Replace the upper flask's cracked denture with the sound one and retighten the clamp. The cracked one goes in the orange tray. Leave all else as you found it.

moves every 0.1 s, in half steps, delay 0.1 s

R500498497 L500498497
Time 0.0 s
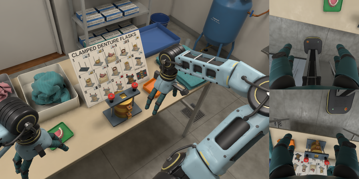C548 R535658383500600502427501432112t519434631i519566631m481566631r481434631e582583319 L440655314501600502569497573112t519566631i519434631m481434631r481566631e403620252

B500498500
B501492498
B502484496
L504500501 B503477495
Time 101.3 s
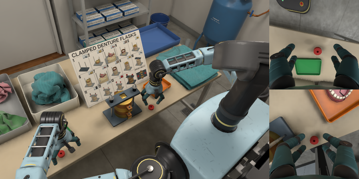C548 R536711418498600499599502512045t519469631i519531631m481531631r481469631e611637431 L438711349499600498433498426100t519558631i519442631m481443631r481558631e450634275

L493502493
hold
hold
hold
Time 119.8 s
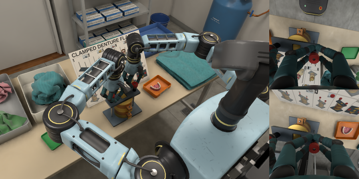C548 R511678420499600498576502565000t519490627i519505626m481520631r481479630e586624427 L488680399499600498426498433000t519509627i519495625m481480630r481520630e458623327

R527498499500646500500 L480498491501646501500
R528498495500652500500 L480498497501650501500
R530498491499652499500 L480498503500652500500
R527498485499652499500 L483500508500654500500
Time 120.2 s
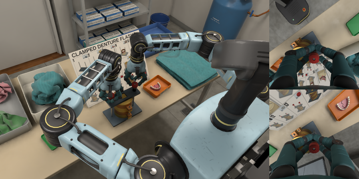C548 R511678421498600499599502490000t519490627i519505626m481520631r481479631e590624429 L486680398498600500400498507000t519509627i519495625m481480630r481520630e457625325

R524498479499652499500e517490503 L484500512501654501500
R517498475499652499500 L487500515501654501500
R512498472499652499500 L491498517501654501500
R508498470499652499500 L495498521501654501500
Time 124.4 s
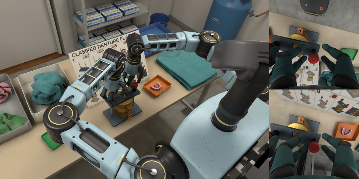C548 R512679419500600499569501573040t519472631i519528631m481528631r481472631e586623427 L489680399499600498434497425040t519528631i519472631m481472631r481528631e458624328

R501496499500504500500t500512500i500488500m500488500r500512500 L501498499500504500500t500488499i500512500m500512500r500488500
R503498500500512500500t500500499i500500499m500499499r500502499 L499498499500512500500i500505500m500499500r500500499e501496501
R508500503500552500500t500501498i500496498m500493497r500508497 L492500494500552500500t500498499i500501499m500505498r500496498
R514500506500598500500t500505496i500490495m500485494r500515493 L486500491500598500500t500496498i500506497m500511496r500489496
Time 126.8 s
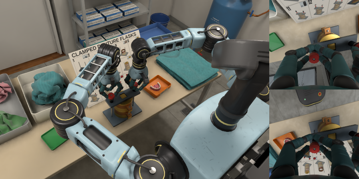C548 R515679420501600502406502467000t519490627i519505626m481521630r481481631e590616428 L484680405502600502593497536000t519507628i519495627m481480631r481520631e461627332

R503498497
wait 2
R501498496
Rm500483494r500515494 Li500505497
R501498496500498500500t500495502i500506502m500489497r500509497 L500500497500496500500t500503500i500498500m500513495r500487495
R503498497500484500500t500487504i500516505m500500499r500498500 L499500496500484500500t500514503i500486504m500501499r500499499
R510498502500440500500t500483504i500522505m500506501r500492501 L493498493500440500500t500520503i500479504m500493500r500507500
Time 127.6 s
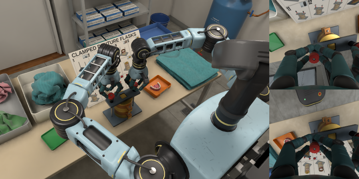C548 R515679420501600502406502466004t519487628i519508627m481521630r481480631e590616428 L484680405502600502593497537000t519508628i519493627m481480631r481520631e461627332

R515498507500394500500m500507500r500491500 L486498488500396500500t500517503i500481504m500492500r500508500
R518498513500364500500m500507501 L483498483500364500500m500492500r500508500
R515500519500352500500m500503500r500497500 L486500477500352500500m500496500r500504500
R510500521500348500500 L492500474500348500500i500497500m500499500r500501500
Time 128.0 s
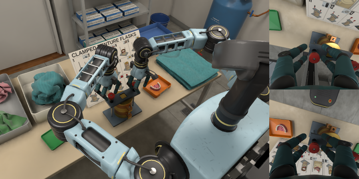C548 R515678421500600502441501419038t519473631i519527631m481528631r481472631e592617428 L482680403501600503556497582037t519527631i519474631m481472631r481528631e460627331

R504500521500348500500 L496502473500348500500
R498498521500348500500 L502500473499348499500i500499500
R493498521501348499500 L507500473499348499500
R487498521503346500500e486506497 L513498476499348499500
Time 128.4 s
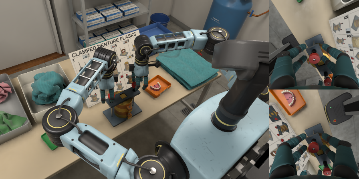C548 R513679421499600500526501403039t519472631i519528631m481528631r481472631e594620429 L482680400499600503471497596040t519528631i519472631m481471631r481529631e457627327

R483498517501346501500e482504495 L517498480500348500500
R480498511501348501500e479504495 L521498485500346500500e501492499
R479498507500348500500e477506494 L524500488499346499500e503492503
R479498501501348501500 L524500493499346499500
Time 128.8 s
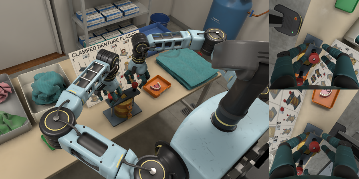C548 R511678421498600499592501460039t519472631i519528631m481528631r481472631e591621429 L484680397497600501407497537040t519528631i519472631m481471631r481529631e456627325

R480500497501346501500 L525498498499348499500
R480500491501346501500 L524498505500348500500
R482498490500358500500 L522500509500358500500
R489498491500402500500 L515500507500402500500
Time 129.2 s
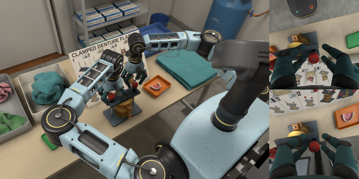C548 R511678420499600498588501547039t519472631i519528631m481528631r481472631e588622428 L488680398498600498413497451040t519528631i519472631m481471631r481529631e457626326

L508500503501450499500
hold
hold
hold
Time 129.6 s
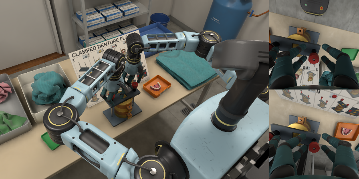C548 R511678419500600498569501573039t519472631i519528631m481528631r481472631e586623427 L489680399499600498433497426040t519528631i519472631m481471631r481529631e458626328

Rt500501500i500499500m500499500r500501500 L501498499500500500500t500498500i500501500m500501500r500499500
Rt500512500i500488500m500489500r500512500 Lt500487500i500512500m500512500r500488500
R501498499500502500500 L501498499500502500500
Rt500511500i500489500m500488500r500512500 Lt500494500i500512500m500512500r500488500
R504498499500512500500i500495500m500501500r500499500 L500498497500512500500t500496500i500506500m500499500r500500499
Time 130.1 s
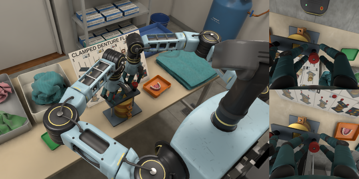C548 R511678419500600498569501572023t519481631i519520631m481522631r481478631e586623427 L489680399499600498433498426023t519518632i519479631m481477632r481522631e458626328

R510500502500552500500t500501499i500499499m500496498r500505498 L494498494500552500500t500497499i500502499m500505498r500496498
R517500506500600500500t500504498i500494497m500490496r500511496 L487500490500600500500t500493497i500506497m500512496r500489496
R523500506501634501500t500508496i500487494m500482494r500519493 L482500490500634500500t500490495i500513494m500519493r500481494
R525498503501648501500t500510495i500484493m500478492r500523491 L479500493500648500500t500489495i500516493m500522491r500478492
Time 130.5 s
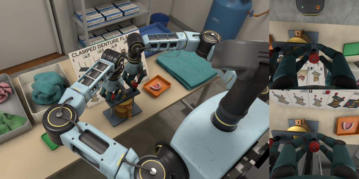C548 R511678420500600498585501552013t519486630i519515630m481522631r481478632e587623428 L488680398499600498416498445011t519513630i519486630m481478632r481522631e458626327

R525498500500652500500t500507497i500488495e521486505 L479498498500650503500i500512495
R527496496500652500500i500494498e518488505 L479498501500652503500t500496499i500507497m500522492
R526496492499652499500i500495498e517488503 L480498508501652501500i500506497
R523498486499652499500e513488502 L481498512500654500500
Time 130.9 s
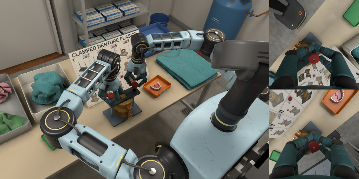C548 R512678420498600500595502468000t519492628i519505626m481520631r481478631e591621429 L485680398497600500404497529000t519507627i519494627m481479631r481520631e457627325

R519498482499652499500e508488500 L486498517500654500500
R514496478500652500500e503494500 L491498520501654501500
R510496476500654500500e499492499 L497498523501652501500
R506498472499654499500e494490497 L502498523501652501500
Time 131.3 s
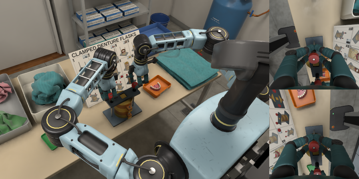C548 R512678421498600501534502406000t519493628i519505626m481520631r481478631e594619429 L482680400499600502463498593000t519506628i519494627m481479631r481520631e458627327

R502498473499652499500 L507496521501652501500
R496498473497652500500 L512496521501652501500
R492498474499652501500 L517498517503654500500
R488498479500644500500 L518500513501646499500
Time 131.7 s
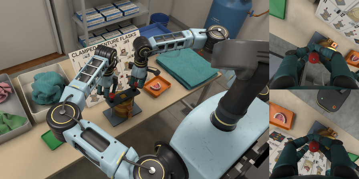C548 R514678421500600502448502415000t519493628i519505626m481520631r481478631e593617429 L482680403501600502549498587000t519506628i519494627m481479631r481520631e460627331

R492498483500602500500 L515500507501604499500
R497498489500556500500
L504498499501520501500
hold
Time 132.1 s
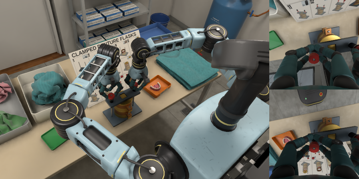C548 R514678420501600502407502464000t519493628i519505626m481520631r481480631e590616428 L484681405503600501592497538000t519506628i519494627m481479631r481520631e461627333

L501498499
hold
R503498497500500500500
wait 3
R503500497500496500500t500502499i500496498m500481493r500520493 L500498497500496500500t500497498i500505497m500520492r500481492
R503500497500486500500t500495501i500505501m500489496r500511496 L499498496500486500500t500505501i500496501m500511496r500489496
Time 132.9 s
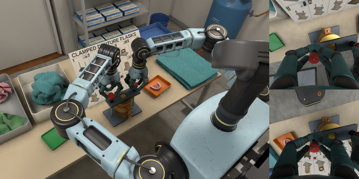C548 R515678420501600502405501467000t519493628i519505626m481521631r481480631e590616428 L484680405502600502593498536000t519506628i519494627m481479631r481520631e461627333

R510500502499444499500t500485503i500517504m500501499r500498499 L493498490500446500500t500516503i500484503m500499499r500502499
R514500506499398499500t500481503i500522504m500507500r500492500 L489500486500400500500t500520503i500478504m500493500r500507500
R517500512500366500500t500485502m500507500r500492500 L486500480500366500500t500516502m500492500r500508500
R514500517500352500500m500506500r500493500 L486500477500352500500
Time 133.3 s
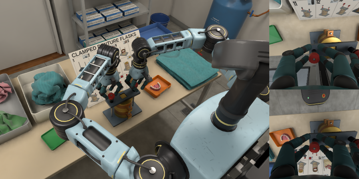C548 R514679421501600502417501444021t519480630i519517630m481524631r481477631e591617428 L483680404502600502581498559021t519520630i519483630m481477631r481523631e461627332

R510498521500348500500i500505501m500503500r500497500 L490498476500350500500m500497500r500503500
R505498523500348500500m500501500 L495498474500348500500
R501498521500348500500 L503498475500348500500
R497498520501348501500m500499500r500501500 L509498475500348500500
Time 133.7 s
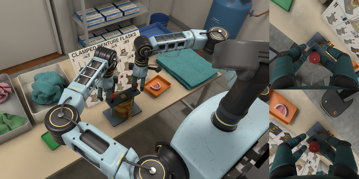C548 R513679422499600501491501400039t519472631i519527631m481529631r481471631e594620429 L482680401499600503507497600040t519528631i519472631m481471631r481528631e458628328

R490498515501346501500e489502497 L513498476500348500500
R486498514501346501500 L514498480499346499500
R481498510501348501500 L519496485499346499500e500496500
R479498507501348501500 L521496488499346499500e501490501
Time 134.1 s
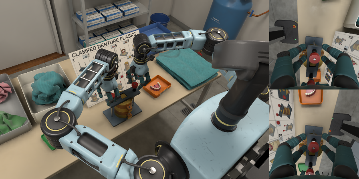C548 R512678421498600500572501431040t519472631i519528631m481528631r481472631e592621429 L483680398497600502426497567040t519528631i519472631m481471631r481528631e457628325

R480500503501348501500 L524496493500348500500
R479500498501346501500 L527498499500348500500
R480500491501346501500 L527498505500348500500
R482500487501356501500 L522500509500356500500
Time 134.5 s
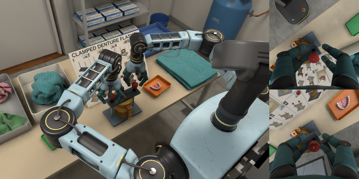C548 R511678420499600498599501513040t519472631i519528631m481528631r481472631e589622428 L486680397497600499401497484040t519528631i519472631m481471631r481528631e457627326

R487500490501398501500 L514500506501396499500
R494500494500446500500
R499500496500480500500
hold
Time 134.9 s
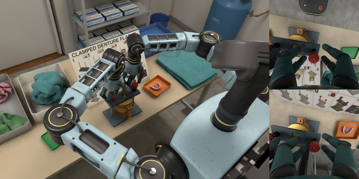C548 R512679419500600498570502571040t519472631i519528631m481528631r481472631e586623427 L489680399498600498432497427040t519528631i519472631m481471631r481528631e458627328

hold
hold
R503498500t500511500i500488500m500488500r500512500 Lt500488500i500512500m500512500r500488500
R503498500500502500500t500512500 L501500499500502500500
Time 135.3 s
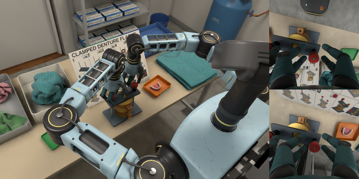C548 R511679419500600498569502573039t519473631i519528631m481528631r481472631e586623427 L489680399499600498433498426039t519528631i519472631m481472631r481528631e458627328

R501498499500504500500t500512500i500488500m500488500r500512500 Lt500489500i500512500m500512500r500488500
R501498499500512500500t500499499i500498498m500497498r500502498 L500500497500512500500t500500499i500502499m500503499r500498499
R508498503500552500500t500500498i500495497m500491496r500509496 L494500494500552500500t500498498i500505497m500509496r500492496
R515500507500598500500t500504497i500489494m500483493r500516493 L489502491499600501500t500494496i500511494m500516493r500485493
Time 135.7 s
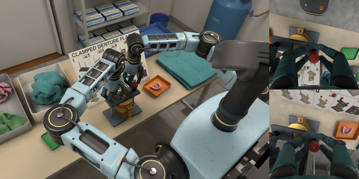C548 R512679419500600498572502569018t519483630i519517631m481523632r481479631e586623427 L489680399499600498430498429018t519517631i519483631m481478632r481521632e458627328

R521498507500634500500t500507497i500488494m500481493r500517493 L483500491499632501500t500491497i500514494m500519493r500482493
R524498505500648500500i500491496 L480500494500646500500t500494498i500510496m500518493
R525498500500652500500t500502499i500496498e518486505 L479500498500652500500
R526498495500652500500i500499500e518486505 L480500503500654500500i500501500
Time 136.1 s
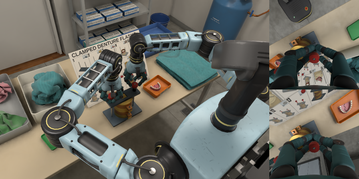C548 R511679420498600499600502501001t519489627i519505625m481521631r481479631e589623428 L486680398498600499400498495000t519509627i519495625m481480631r481520630e457627326

R526498489500652500500 L480500508501654501500
R524498485499652499500 L483500511501652501500
R520496481499654499500 L486500517501652501500
R514496478499654499500 L490498521501652501500i500501499
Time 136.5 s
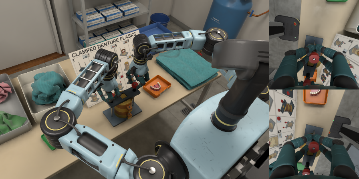C548 R512679421498600501564502423000t519489627i519505625m481520630r481478631e593621429 L483680399498600502434498575000t519509627i519495626m481480630r481520630e457628326

R507496476499654499500m500484494 L495498521501654501500
R503496475500652500500 L501498521501654501500
R498498475500652500500e486486494 L507498521501654501500
R495498474500652500500e485482493 L511498520501652501500
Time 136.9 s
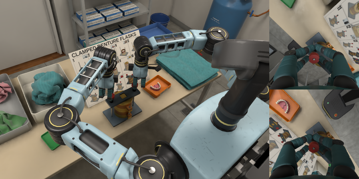C548 R513679421499600502479502402000t519489627i519505625m481520631r481478631e593620429 L482680402500600503518497598000t519509627i519495625m481480630r481520630e458628329

R490498479499654501500 L515498516501652501500
R486498483499646501500 L518498513501644501500
R490496490499604501500 L514498509500604500500
R496496493 L508500503500556500500
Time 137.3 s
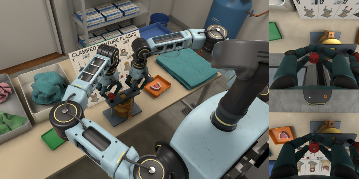C548 R514679420501600502412502453000t519489627i519505625m481520631r481479630e591617428 L483680405502600502587498550000t519509627i519495625m481480630r481520630e461628332

R501498496500520500500
R501498496
hold
hold
